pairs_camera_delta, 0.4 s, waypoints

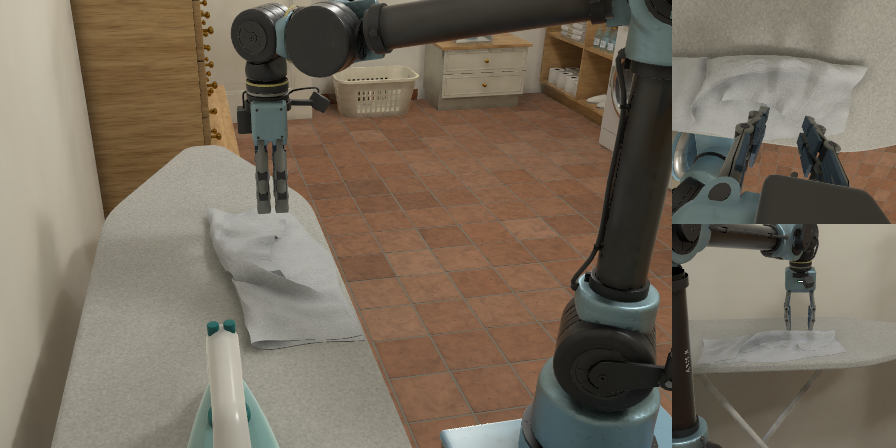R -103 -50 1111, 0 90 44, -12 -43 89, 51. Camera 1409, 0 -90 -44

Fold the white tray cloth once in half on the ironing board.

position x=+22 y=+59 z=-95 rotation rx=-0.1 ry=-6.2 rz=-3.4
